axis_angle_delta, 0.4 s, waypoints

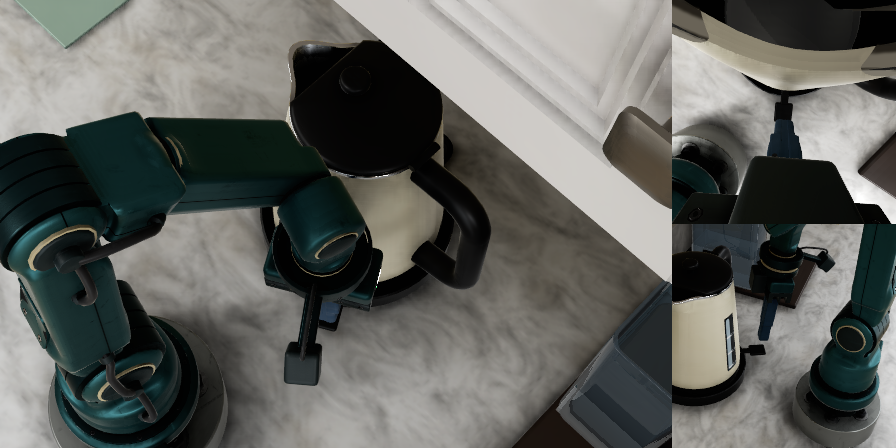R 161 -64 80, 7 4 -100, 50 -87 0, 0. Camera -63 -277 970, 29 27 -92, 71 -71 2

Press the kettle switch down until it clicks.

position: 0.0 0.0 -0.8; rotation: -0.70 -0.58 -0.42 0.1; gripper: 0.0
